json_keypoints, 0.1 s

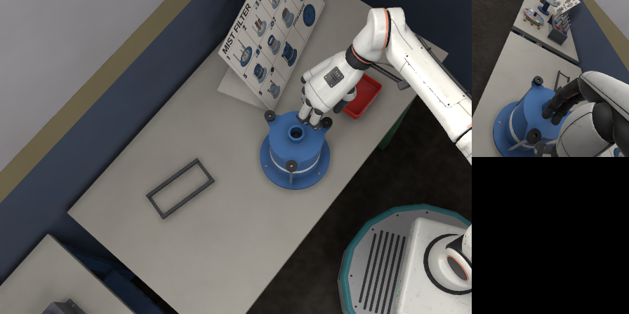R 509 -227 1092, 1 -1 -100, 68 73 0, 43, tips 22 34 176, 34 98 178, 9 99 178, -14 57 94, -30 56 85. Camera 474 298 2308, 18 -27 -95, -95 -29 -9
{"arm": {"points": [507.7, -226.3, 1211.8, 487.7, -249.9, 1091.7, 530.5, -204.0, 1092.0], "thumb": [21.7, 34.4, 176.2], "index": [33.6, 98.5, 178.2], "middle": [9.2, 98.5, 177.8], "ring": [-13.7, 56.9, 93.8], "little": [-29.8, 55.8, 84.6]}}

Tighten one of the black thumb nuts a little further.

{"arm": {"points": [507.8, -226.5, 1200.1, 486.5, -251.3, 1080.4, 528.2, -204.3, 1079.8], "thumb": [22.0, 34.5, 176.5], "ring": [-13.9, 57.0, 93.4], "little": [-29.6, 55.8, 84.6]}}
